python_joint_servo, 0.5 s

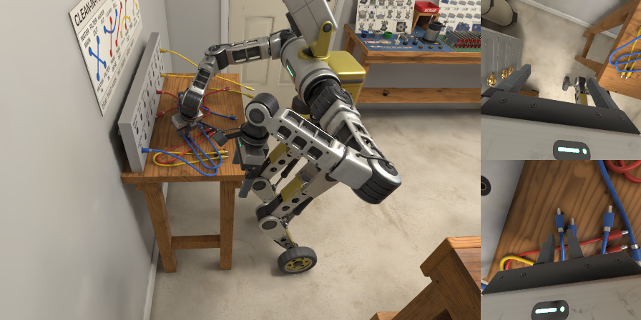R joints 77 11 -91 81 58 -100 128, 493 -65 821, 22 -35 -91, -84 -54 0, 24. L joints 116 91 -93 124 -83 100 -146, 337 379 1012, 20 0 -98, 0 -100 0, 110. Torso joints 355. Base. Camera 442 920 1590, -14 -71 -69, -99 15 4
right.servo_j([1.337, 0.186, -1.581, 1.422, 1.021, -1.753, 2.232])
right.gripper.move(0.024)
left.servo_j([2.032, 1.581, -1.621, 2.159, -1.453, 1.751, -2.553])
left.gripper.move(0.110)
torso.move(0.355)
base.move(0.000, 0.000, 0.000)

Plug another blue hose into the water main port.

right.servo_j([1.286, 0.099, -1.584, 1.323, 1.000, -1.758, 2.317])
left.servo_j([2.030, 1.577, -1.623, 2.154, -1.455, 1.749, -2.555])
